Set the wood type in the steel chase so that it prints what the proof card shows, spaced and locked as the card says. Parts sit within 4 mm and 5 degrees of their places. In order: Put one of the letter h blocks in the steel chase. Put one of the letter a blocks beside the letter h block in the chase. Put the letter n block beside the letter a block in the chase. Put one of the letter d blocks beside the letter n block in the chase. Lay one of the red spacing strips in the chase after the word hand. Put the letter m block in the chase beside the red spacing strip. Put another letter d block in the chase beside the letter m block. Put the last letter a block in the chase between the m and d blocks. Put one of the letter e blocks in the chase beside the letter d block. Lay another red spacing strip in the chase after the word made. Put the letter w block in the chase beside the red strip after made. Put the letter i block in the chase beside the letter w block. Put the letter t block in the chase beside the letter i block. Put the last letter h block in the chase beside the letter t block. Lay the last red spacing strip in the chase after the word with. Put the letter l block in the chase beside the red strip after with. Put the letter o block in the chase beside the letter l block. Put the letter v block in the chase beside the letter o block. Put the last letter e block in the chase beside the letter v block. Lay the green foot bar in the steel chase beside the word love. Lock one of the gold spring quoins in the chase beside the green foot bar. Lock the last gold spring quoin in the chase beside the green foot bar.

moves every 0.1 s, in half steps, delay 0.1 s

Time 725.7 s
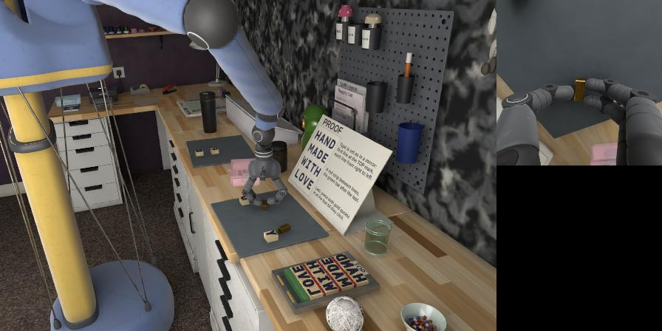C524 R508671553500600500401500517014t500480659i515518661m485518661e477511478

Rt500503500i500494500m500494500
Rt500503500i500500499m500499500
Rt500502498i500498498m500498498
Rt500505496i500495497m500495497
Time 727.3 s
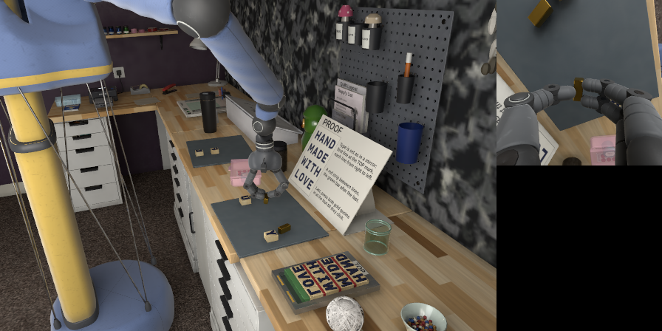C524 R509659541501600500401501515008t500483659i515514660m485513660e470502468

R516476376500488500500
R516478376500484500500
R512486377500484502500
R512492373498484500500
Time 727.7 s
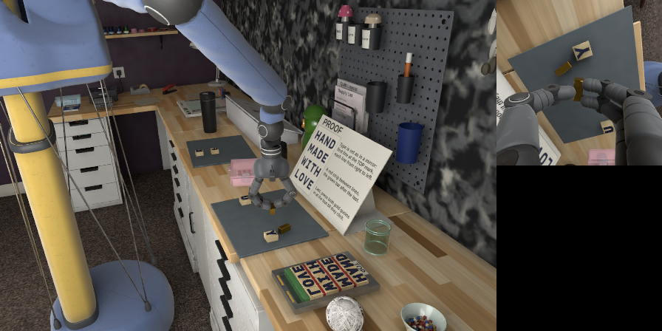C524 R513656513500600500400500505008t500483659i515514660m485513660e458495455

R512494373498484498500
R510492373500484498500
R510492373500482500500
R514490375500482500500
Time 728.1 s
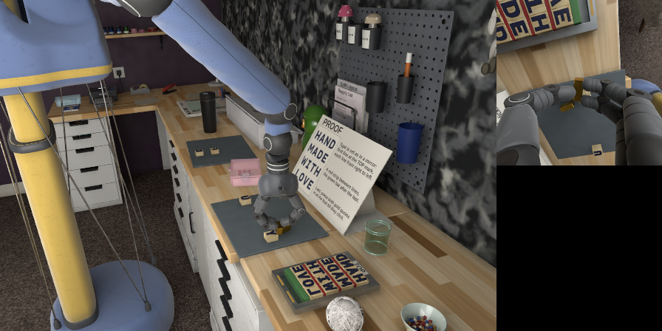C524 R516655485500600500400500492008t500483659i515514660m485513660e448491447

R514490375498484498500
R508492375498484498500
R506498375500484500500
R509504379500484500500
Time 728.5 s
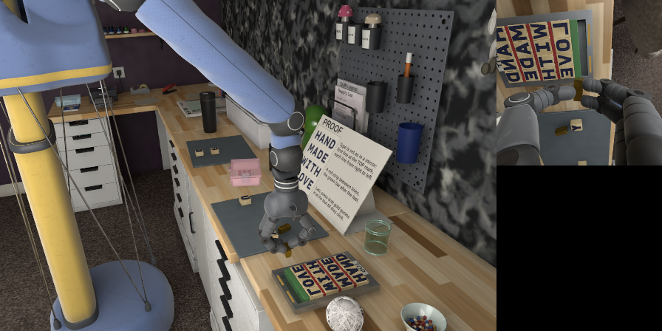C524 R519654456500600500402500479008t500483659i515514660m485513660e443488443

R510522403498484498500
R511536433498488498500e536526525
R505536465498492498500
R503524492498494498500
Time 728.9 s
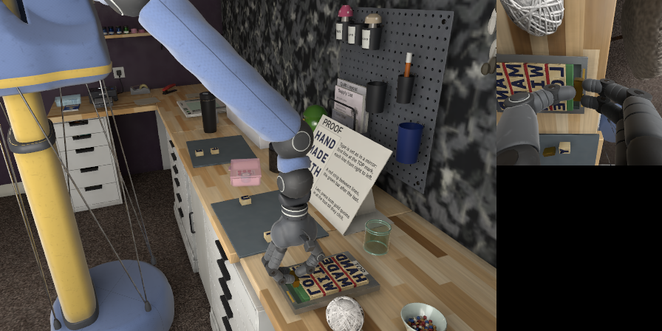C524 R521661440500600500405500470008t500483659i515514660m485513660e446491445

R494514498
R496504502
hold
R498498502
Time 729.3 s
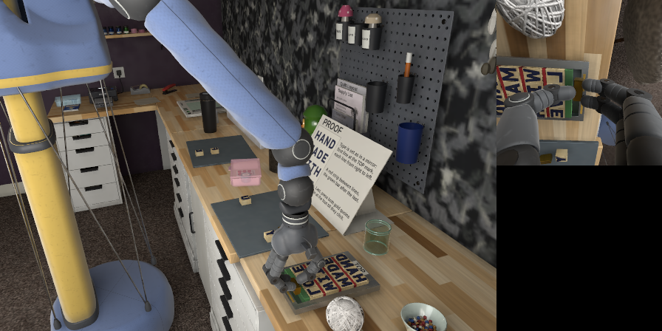C524 R521664440500600500405500468008t500483659i515514660m485513660e448493447

hold
hold
R500504500
R500514500
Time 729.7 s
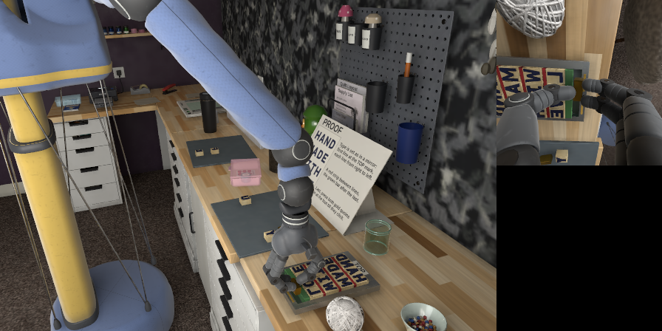C524 R521665440500600500405500468008t500483659i515514660m485513660e448493447

R502512502500498500500
R504506504
R502506504
R498510502
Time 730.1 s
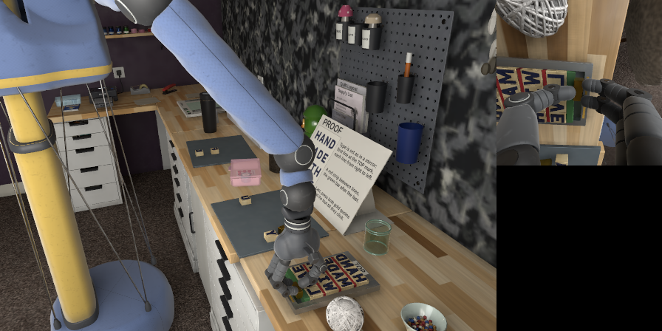C524 R523668440500600500405500467008t500483659i515514660m485513660e451495449

R498508500
R498506500t500510494i500493498
hold
hold
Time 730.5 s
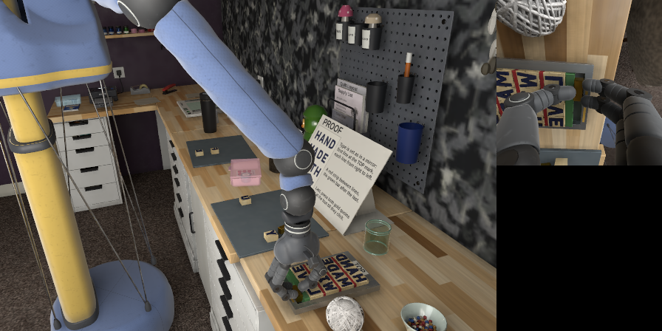C524 R522670440500600500405500468008t500483659i515514661m485514661e452497450

hold
R498496504
R498498504t500507496i500494498m500494497
Rt500502499i500498499m500498499
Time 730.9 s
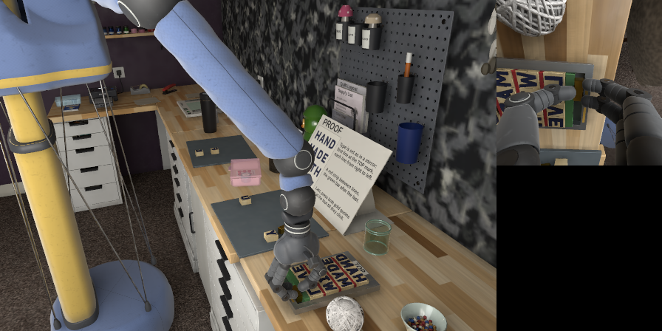C524 R522671440500600499405500468008t500483659i515514661m485514661e452497450

Rt500499500i500501500m500501500
Rt500498500i500502500m500502500
Rt500496500i500504500m500504500
Rt500497500
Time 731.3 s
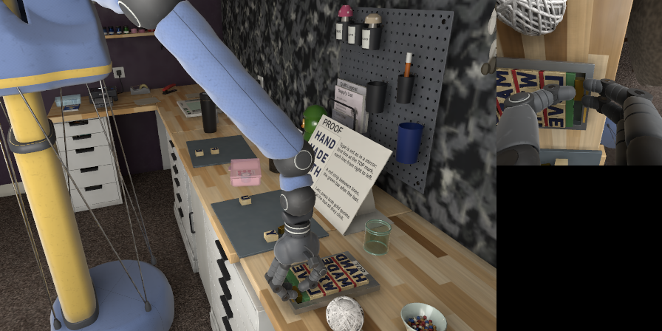C524 R523671440500600500405500467010t500482659i515515661m485515661e452497450

hold
R496496500500502500500
Rt500499500
R496492502
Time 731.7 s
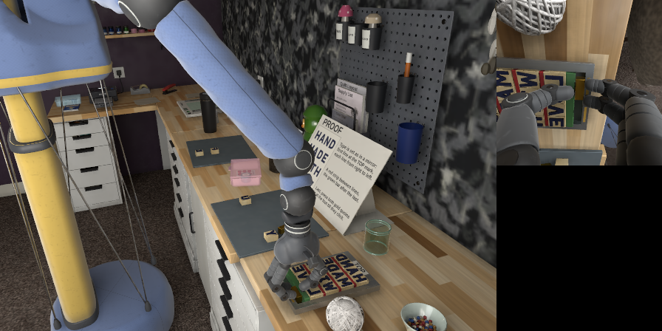C524 R523671440500600500405500468015t500480659i515518661m485518661e452497450

R498486502t500505500i500495499m500494499
Rt500506500i500494499
R498492500i500494499m500494499
Rt500504500i500495500m500495500
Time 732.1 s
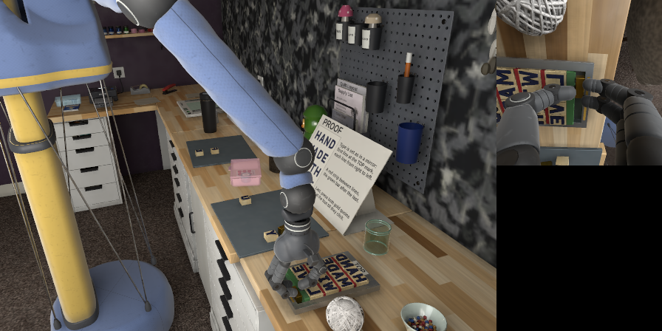C524 R523669441500600500405500468006t500484659i515514660m485513660e452496450

Rt500504500i500495500m500495500
Rt500504500i500495500m500495500
Rt500504500
R498500500t500500499i500499499m500499499
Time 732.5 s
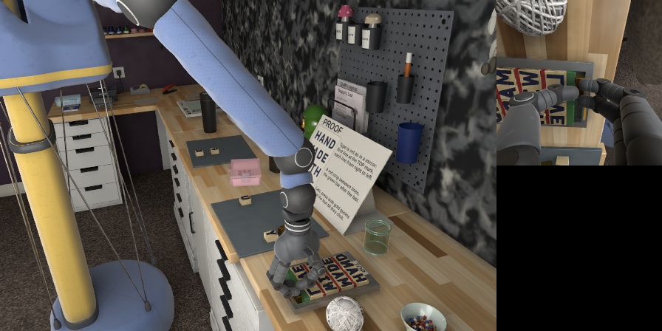C524 R523669440500600500405500468000t500489659i515508660m485508660e452496450

R498506500t500503498i500497499m500497499
R496508500t500506496i500495497m500495497
R496508500t500508496i500493497m500493497
hold
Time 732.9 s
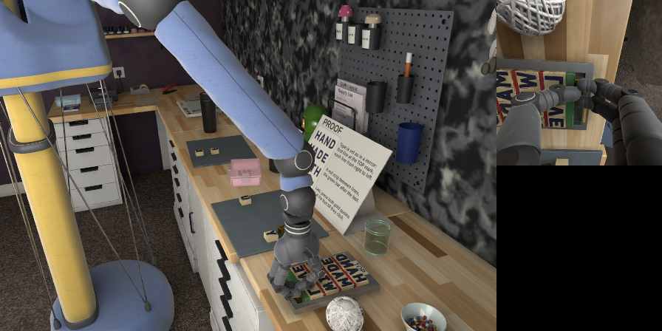C524 R522671440500600500405500468000t500492657i515505659m485505658e452497451

R498502502
Rm500496498
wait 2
R498498502
R498492502
R498478502
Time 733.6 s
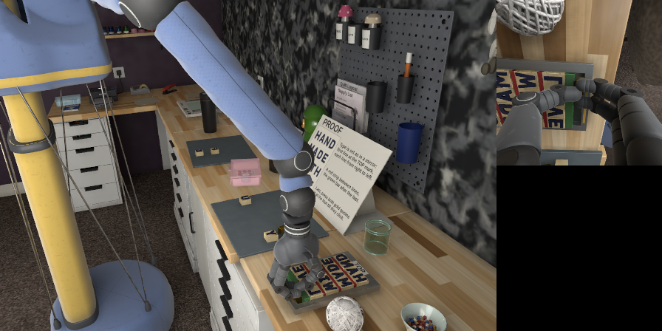C524 R522671440500600500405500468000t500493657i515504658m485504658e452498451

R498460506t500504498i500497499m500497499
R496446528
R495444559500502500500
R493458593500514500500t500499499i500502499m500502499
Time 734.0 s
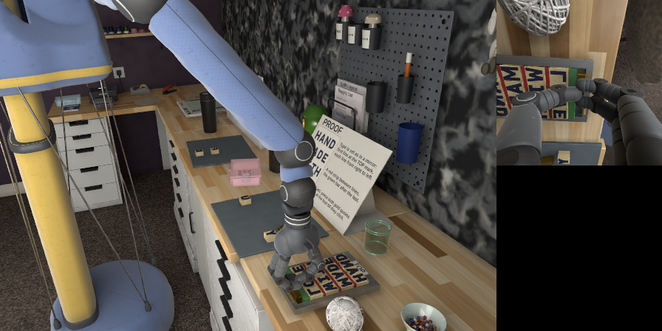C524 R523663445500600500405500468000t500493657i515504659m485504659e447492446

R493476619502530500500t500491502i500510501m500510501
R496488629502550500500t500485503i500513500m500516501
R496494629500566502500t500487502i500514502m500514502
R494496629500574502500m500509501e541514531
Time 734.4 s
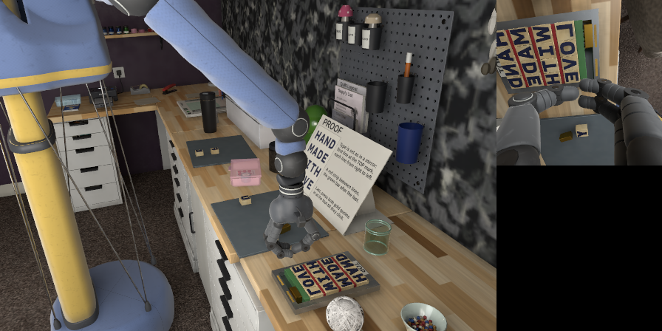C524 R522658470501600500400501497009t500482659i515514659m485515659e449492448

R494496627500574500500
R498494625502574500500
R498498625502574502500i500501500
R500508608500568500500
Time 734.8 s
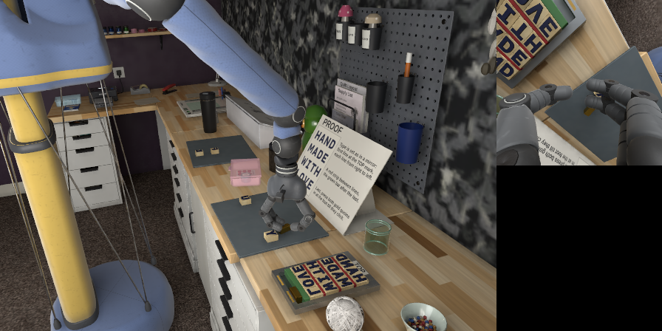C524 R522658495501600500411501546020t500478659i515520660m485521660e455494452

R501520588500560500500
R500526556502546500500
R498526524502530500500
R496518506500516500500
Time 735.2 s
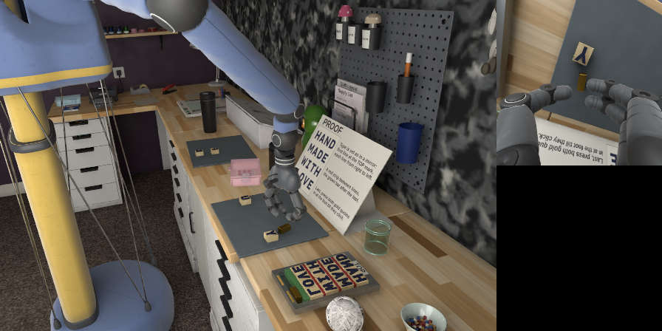C524 R522663514500600499443501582021t500477659i515521660m485521660e464501461

R496506500
R498498500
hold
hold
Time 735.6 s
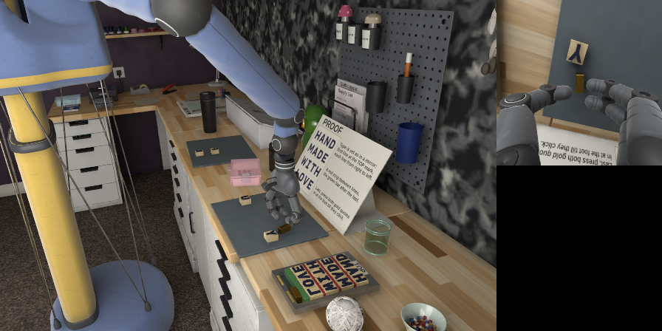C524 R522665515500600499446501584021t500477659i515521660m485521660e464502462

R498512498500496500500
R496526496500492500500e511514515
R496526498e513514517
R498518500e511512513
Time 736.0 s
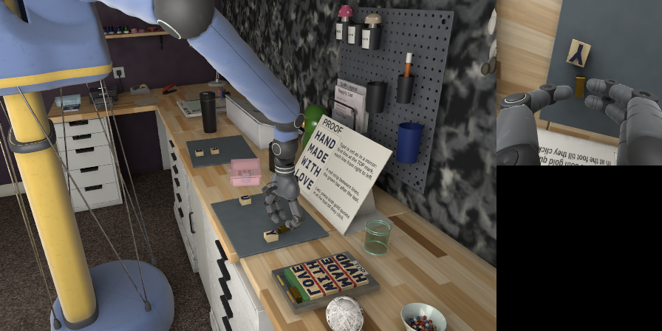C524 R522670514500600499443500582021t500477659i515521660m485521660e466504464

R498510502
hold
R496498500
Rt500505500i500495500m500496500
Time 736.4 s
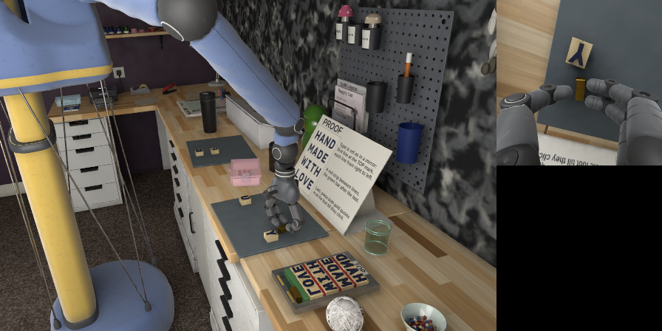C524 R522671514500600499443500582021t500477659i515521660m485521660e466505464

Rt500506500m500495500
Ri500495500m500495500
Rt500504500i500495500m500495500
Rt500503500i500499500m500495500
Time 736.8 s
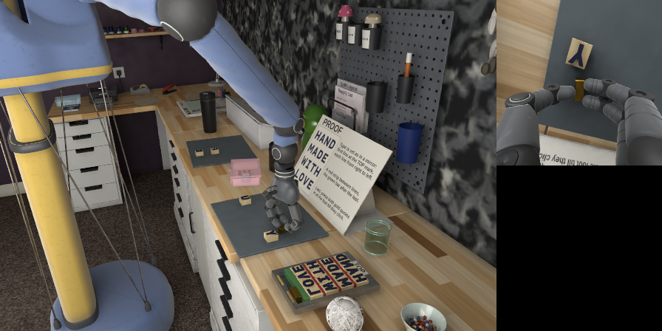C524 R522672514500600499443500582009t500483659i515515660m485516660e466505464

Rt500499500m500499500
Rt500502497i500497498m500498498
hold
Rt500503498i500496499m500497499
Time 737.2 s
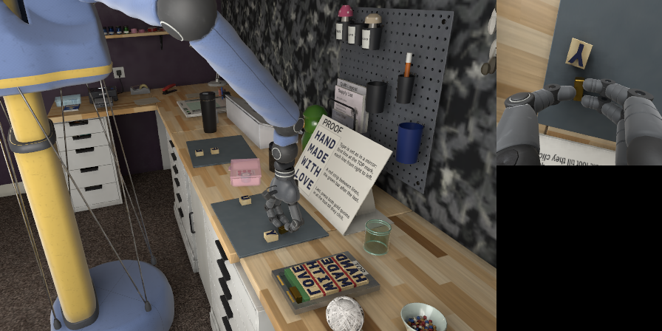C524 R522672514500600499443500582009t500483658i515515660m485515660e466505464

hold
Rt500504498m500497499
Rt500505498
Ri500496498m500496498
hold
